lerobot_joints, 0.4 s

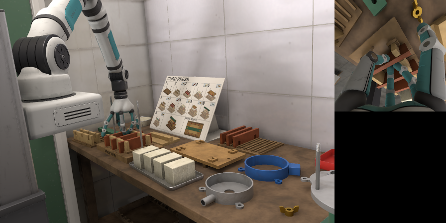R joints -35 44 106 -2 34 131, 473 281 70, -4 -5 -100, -9 -99 5, 14, tips 0 -16 146, 90 -29 144, 9 12 145, -8 12 146, -91 -29 144. Torso joints 754. Base. Camera -243 -822 423, 65 73 -21, 73 -68 -9
{"j1.pos": -34.6, "j2.pos": 43.7, "j3.pos": 105.6, "j4.pos": -1.6, "j5.pos": 34.0, "j6.pos": 131.0, "grip.pos": 9, "thumb_x.pos": 0.0, "thumb_y.pos": -16.1, "thumb_z.pos": 145.6, "index_x.pos": 90.2, "index_y.pos": -29.4, "index_z.pos": 144.2, "middle_x.pos": 8.6, "middle_y.pos": 12.2, "middle_z.pos": 145.2, "ring_x.pos": -8.1, "ring_y.pos": 11.9, "ring_z.pos": 146.0, "little_x.pos": -90.9, "little_y.pos": -29.2, "little_z.pos": 143.8, "t1.pos": 753.8, "forward.pos": 0.0, "left.pos": 0.0, "turn_left.pos": 0.0}

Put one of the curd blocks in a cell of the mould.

{"j1.pos": -34.5, "j2.pos": 39.0, "j3.pos": 106.8, "j4.pos": -1.4, "j5.pos": 37.4, "j6.pos": 130.7, "grip.pos": 10, "thumb_x.pos": 0.0, "thumb_y.pos": -15.4, "thumb_z.pos": 145.6, "index_x.pos": 98.8, "index_y.pos": -31.9, "index_z.pos": 139.7, "middle_x.pos": 9.4, "middle_y.pos": 12.7, "middle_z.pos": 145.5, "ring_x.pos": -9.6, "ring_y.pos": 13.5, "ring_z.pos": 146.0, "little_x.pos": -99.4, "little_y.pos": -32.7, "little_z.pos": 139.3, "t1.pos": 753.8, "forward.pos": 0.1, "left.pos": 0.1, "turn_left.pos": 0.0}
